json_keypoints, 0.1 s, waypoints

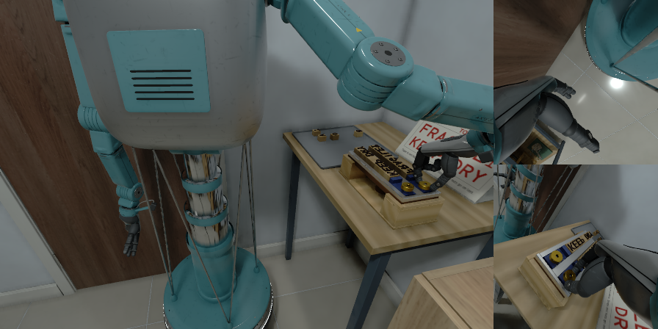R -115 -582 899, 0 0 -100, 86 51 0, 9, tips 15 30 124, 15 62 125, 7 45 62. L -74 278 542, -82 -3 -57, -54 -29 79, 96, tips 15 12 123, 21 -106 124, 4 -106 125. Base. Camera -648 -204 1268, 85 8 -52, 8 -100 -3
{"right": {"points": [-115.7, -581.9, 1019.5, -127.6, -589.1, 899.4, -102.8, -574.5, 899.5], "thumb": [14.6, 29.8, 123.8], "index": [15.2, 62.1, 125.5], "middle": [6.7, 45.1, 62.5]}, "left": {"points": [24.7, 281.8, 610.5, -105.0, 261.5, 587.6, -42.3, 295.4, 496.1], "thumb": [15.2, 12.0, 123.1], "index": [21.2, -105.7, 124.2], "middle": [4.1, -106.2, 125.3]}, "base": [0.0, 0.0, 0.000]}

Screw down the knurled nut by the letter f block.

{"right": {"points": [-116.9, -580.6, 1019.4, -126.6, -584.4, 899.4, -108.2, -576.6, 899.4], "thumb": [18.2, 48.8, 117.7], "index": [18.2, 42.1, 118.2], "middle": [6.7, 45.1, 62.4]}, "left": {"points": [24.8, 281.8, 610.5, -104.8, 261.5, 587.2, -41.8, 295.4, 495.9]}, "base": [0.5, -0.3, 0.001]}
